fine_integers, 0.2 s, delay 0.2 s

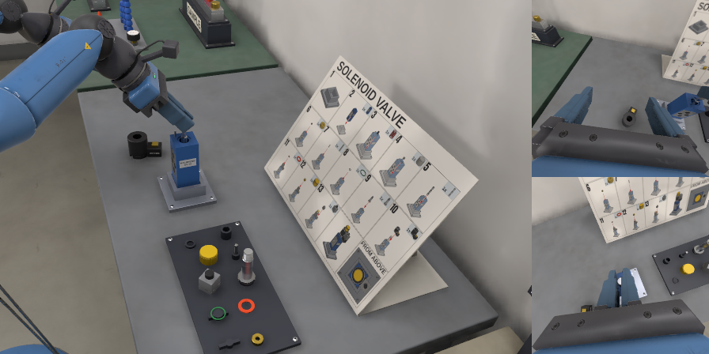R 533 103 178, 62 -15 -77, -24 -97 0, 11. L 456 310 218, 81 8 -58, 4 -100 -8, 94. Base. Camera 284 -674 709, 38 68 -63, 90 -44 7
53278,10327,17820,28575,-3516,10372,1072,45571,31043,21786,-27182,-36,-13948,9400,0,0,0

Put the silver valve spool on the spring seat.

53302,10346,16032,28552,-3499,10353,21,45566,31031,21790,-27180,-35,-13950,9400,11,10,1
